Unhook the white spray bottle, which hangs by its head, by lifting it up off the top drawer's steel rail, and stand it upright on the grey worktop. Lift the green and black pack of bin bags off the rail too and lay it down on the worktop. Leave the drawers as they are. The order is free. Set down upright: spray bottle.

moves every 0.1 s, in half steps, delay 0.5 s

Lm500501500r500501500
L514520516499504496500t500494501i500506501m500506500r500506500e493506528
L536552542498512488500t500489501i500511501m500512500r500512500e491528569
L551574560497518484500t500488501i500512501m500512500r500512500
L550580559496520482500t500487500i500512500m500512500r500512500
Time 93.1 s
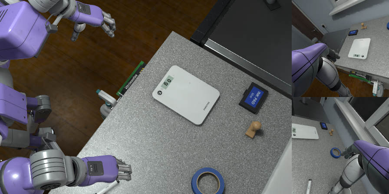C567 R486738299500600500598500519096t515488623i521606624m504606625r487607622e404734282 L474741404500600500402500482096t515512623i521394624m504394625r487393622e440726467

L545584550495522480500t500495500i500502500m500501500r500506500
L541590545496524476500t500484500i500508500m500504500r500505500
L532588537495526474500t500497500i500503500m500504500
L521586529493526475500t500491500i500505500m500504500e471596574
L511584519493526475500t500505500i500499500m500502500
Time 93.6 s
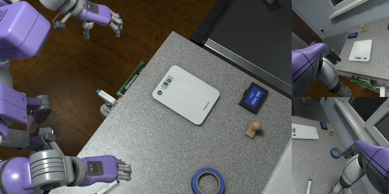C567 R486738299500600500598500519096t515488623i521606624m504606625r487607622e404734282 L482751413508600498401508490078t515500624i521407626m504406625r488406622e439731478

L505586515495528474500t500504500
L502584512494528472500
L499584509493528473500
L501586504493526473500
L504590501493524473500
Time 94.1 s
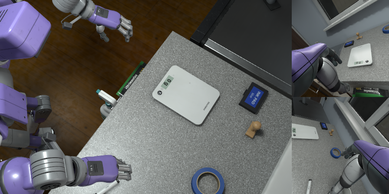C567 R486738299500600500598500519096t515488623i521606624m504606625r487607622e404734282 L491776422530595488406531514059t515488625i521415626m504413625r488413622e433759502

L504582501493520475500
L503562501493514481500
L503548501495510485500e469558502
L505542502496508489500e465586491
L504544505496508489500e457608479
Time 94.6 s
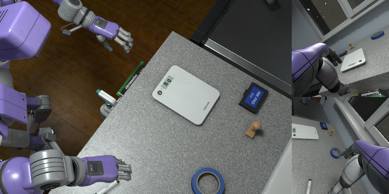C567 R486738299500600500598500519096t515488623i521606624m504606625r487607622e404734282 L492797424547584474422554532064t515493625i521413626m504413625r488413622e419780512

L504548505495506487500e449616469
L503558503492506484500e439620458
L502566499491506482500e435612449
L499570498491504482500e437594448
L501590497488504477500e433590437
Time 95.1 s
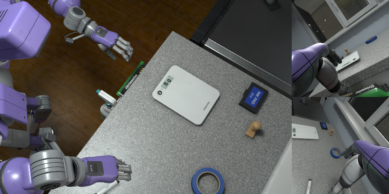C567 R486738299500600500598500519096t515488623i521606624m504606625r487607622e404734282 L493810424555576466434565537064t515493625i521413626m504413625r488413622e410800512

L503598497485502476500
L502572499490500482500
L499528498
hold
hold
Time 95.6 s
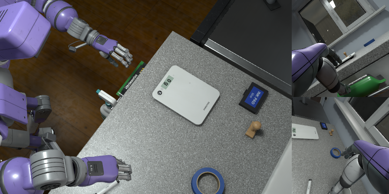C567 R486738299500600500598500519096t515488623i521606624m504606625r487607622e404734282 L494827423564563457447577535064t515493625i521413626m504413625r488413622e394826500

L519514489
L536528477
L539534473
L533526480
L526520484
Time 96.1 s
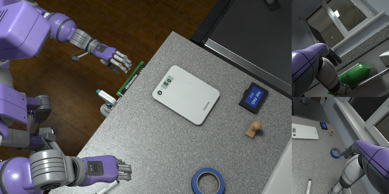C567 R486738299500600500598500519096t515488623i521606624m504606625r487607622e404734282 L494836423569556454454583531064t515493625i521413626m504413625r488413622e389832494

L521516488
L513510493
hold
hold
hold
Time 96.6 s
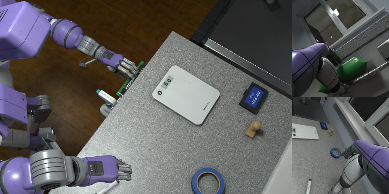C567 R486738299500600500598500519096t515488623i521606624m504606625r487607622e404734282 L502842418569556454454583531064t515493625i521413626m504413625r488413622e396835489

Lt500495500i500504500m500506500r500506500
Lt500489500i500510500m500511500r500511500
L500500500t500489500i500511500m500512500r500512500
Lt500490500i500499500m500499500r500504500
Lt500500499i500501499m500501499
Lt501489498i500508499m500505499r500503499
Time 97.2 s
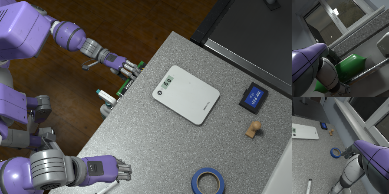C567 R486738299500600500598500518096t515488623i521606624m504606625r487607622e404734282 L504844417569556454454583531064t515492625i521413626m504413625r488413622e398835487

Lt502478495i500517498m500511498r500505499
Lt502473493i499519497m500511498r500506499
hold
Lt502470491i499521496m500514497
L497494503
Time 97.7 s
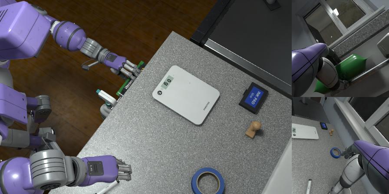C567 R486738299500600500598500519096t515488623i521606624m504606625r487607622e404734282 L505844417569556454454583531048t515482624i521419625m504419625r487420622e398835487

L492476507r501506499
L486452514
L480430516
L480414516501502504500t501468490m501510497
L487402511505502509500
L495396504509500514500
L500394500510500518500
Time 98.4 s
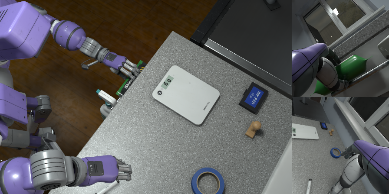C567 R486738299500600500598500519096t515488623i521606624m504606625r487607622e404734282 L504841418569556454453583531044t516482624i520423625m503423625r488424621e397834489

L502416499510500516500
L500456500
Lt500469491i500518496r500503500
hold
hold
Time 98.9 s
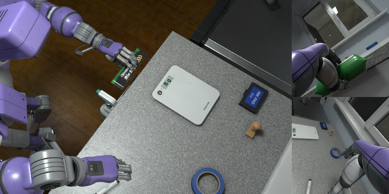C567 R486738299500600500598500518096t515488623i521606624m504606625r487607622e404734282 L500821421565562456449579534043t516482624i520423625m504423625r488424621e401826497

L513496459504500505500
L524494419508500510500
L534490392508500512500
L535490394508500512500
L531486396508500512500e584500402
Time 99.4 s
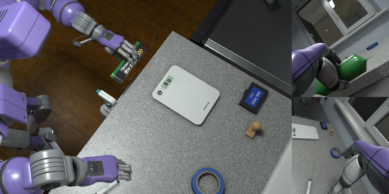C567 R486738299500600500598500519096t515488623i521606624m504606625r487607622e404734282 L500810421561568459443573538043t516482624i520423625m504423625r488424621e408819501

L528484394508500512500
L529482396508500512500
L532480393508502512500e578446420
L534482397508500512500i500517497m501509498r500504499e577418437
L533482401508500510500e573402442
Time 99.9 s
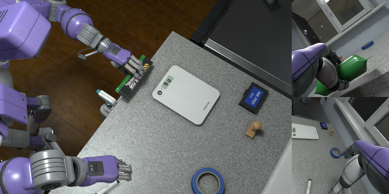C567 R486738299500600500598500519096t515488623i521606624m504606625r487607622e404734282 L506809402555575463438566542043t515482624i520423625m504423625r488424621e425822486

L532480399508500510500e564394435
L532482398507500513500e554390424
L531498406506500511500e537406423
L530518422505500509500e521430427
L526538446t500470492e509456448
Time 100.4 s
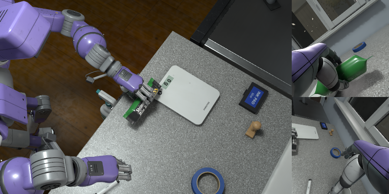C567 R486738299500600500598500518096t515488623i521606624m504606625r487607622e404734282 L514806375546583469431555547043t515482624i521423625m504423625r488424621e445811463

L519550470501500502500e504474469
L511548490e501490491
L504534499e501500497
L500518500e500502500
Lt501470492i500516497r500503500
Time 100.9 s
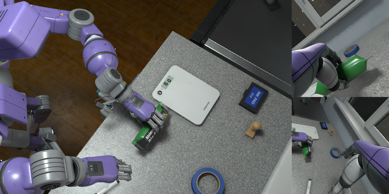C567 R486738299500600500598500518096t515488623i521606624m504606625r487607622e404734282 L522806350537590475426544550044t515482624i521423626m504423625r488424621e457785442

hold
hold
L500506500t500485497i500508499m500505499r500502500
Lt500501500i499500500m500501500r500501500
Li500499500m500499500r500499500
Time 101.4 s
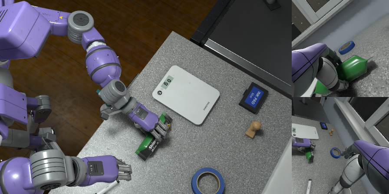C567 R485738299500600500598500519096t515488623i521606624m504606625r487607622e404734282 L524814347537590475426544550044t515482624i521423626m504423625r488424621e457784440

Lt500501500i500499500m500499500r500498500
Lt500502500i500498500m500498500r500498500
Lt500503500i500498500m500498500r500498500
Lt500509500i500493500m500492500r500492500
Lt500512500i500486499m500486499r500485499
